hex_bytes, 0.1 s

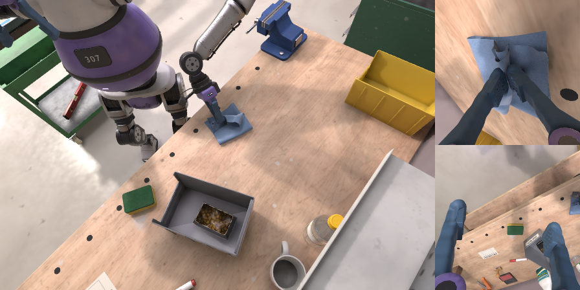R -476 363 492, 0 100 0, 100 0 6, 100. L -80 753 489, 34 80 -50, -44 60 66, 2. Camera 783, -10 89 45, 99 11 0

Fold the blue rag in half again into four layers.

8008008008008008000008107F380B8117F77E3FFF
